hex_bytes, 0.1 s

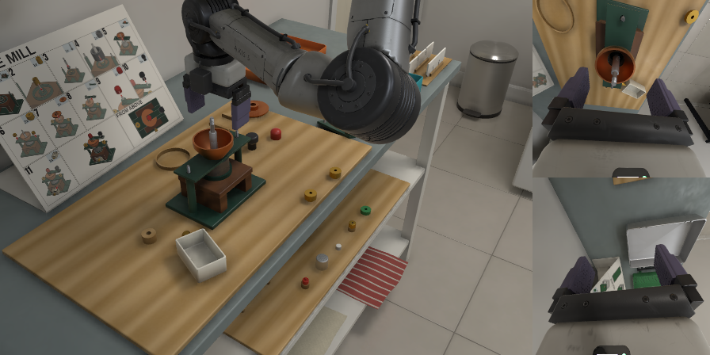R -497 301 600, 0 100 0, 85 0 -53, 94. L -88 470 820, 0 100 1, 82 1 -57, 91. Base. Camera 1526, 0 60 80, 100 0 0

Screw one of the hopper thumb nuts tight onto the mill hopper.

8008008008008008000008708C17ED8088007E608E800800800
